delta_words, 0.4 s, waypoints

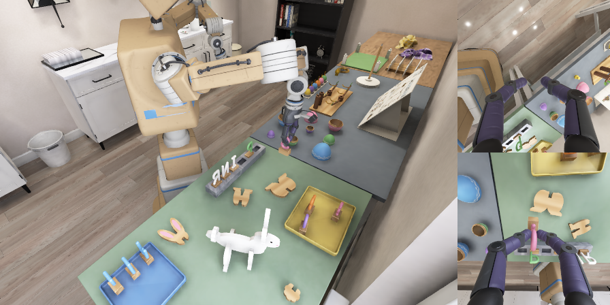R 217 580 721, 2 100 -1, -66 0 -75, 6, tips 0 -11 146, 0 11 147. L 3 589 1260, 33 94 9, 89 -35 29, 23, tips 0 20 146, 0 -20 147. Base. Camera 1547, -2 66 75, 100 2 0

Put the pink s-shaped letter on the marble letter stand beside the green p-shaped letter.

R left 29 up 1 away 47 ccw 32 close 6t500503499i500493497 L right 0 open 1t500500500i500500500 B500500501
